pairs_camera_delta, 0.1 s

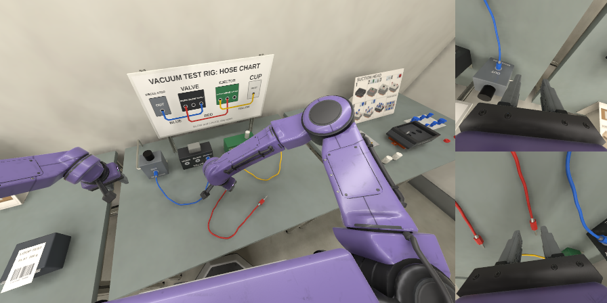R -1 152 693, 18 42 89, -82 -44 37, 40. L -413 119 575, -15 40 90, -86 39 -32, 40. Base. Head -10 50. Camera 698, 0 -64 -77

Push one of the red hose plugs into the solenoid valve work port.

R: position x=+0 y=+0 z=+4 rotation rx=+0.5 ry=+2.2 rz=+2.8 | L: position x=+0 y=+0 z=+0 | base forward=+0 left=+0 turn_left=+0.0 | head pan=+0.0 tilt=-0.1
